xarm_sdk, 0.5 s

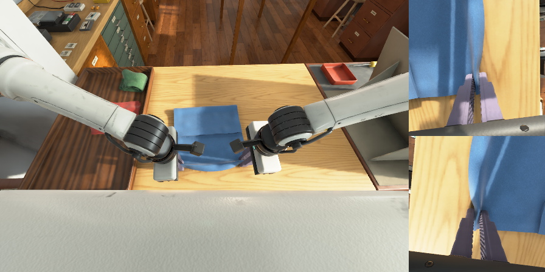R 325 -132 15, 11 9 -99, 99 8 12, 10. L 309 83 15, 13 -8 -99, -99 -8 -13, 10. Base. Head 0 60. Camera 135 0 510, 50 0 -86, 0 -100 0
right.set_servo_cartesian([324.8, -131.6, 14.7, 172.9, -4.8, 95.4])
right.set_gripper_position(69)
left.set_servo_cartesian([309.2, 82.8, 14.8, -172.7, -4.9, -86.2])
left.set_gripper_position(66)
base.move(0.0, 0.0, 0.0)
head.move(0.1, 59.9)

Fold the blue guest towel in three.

right.set_servo_cartesian([332.4, -131.2, 12.8, 172.0, -4.7, 95.4])
right.set_gripper_position(50)
left.set_servo_cartesian([316.2, 83.1, 12.7, -171.8, -5.0, -86.2])
left.set_gripper_position(46)
base.move(-0.1, 0.0, 0.0)
